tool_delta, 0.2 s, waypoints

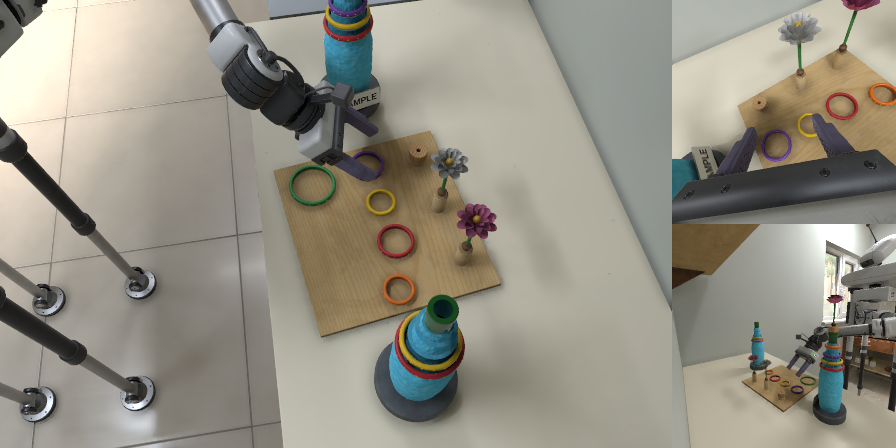R 29 720 519, 71 71 -4, -6 0 -100, 76. Camera 817, -3 88 48, 100 3 0

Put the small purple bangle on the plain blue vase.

R490480508502500498497
